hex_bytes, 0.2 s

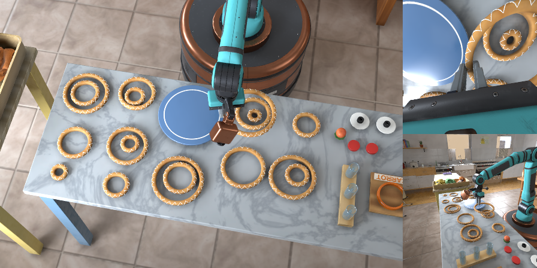R 69 1545 816, 0 100 0, 99 0 10, 15. Camera 1620, -1 90 43, 100 1 0

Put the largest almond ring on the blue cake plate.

86F5F57FF800800800E95
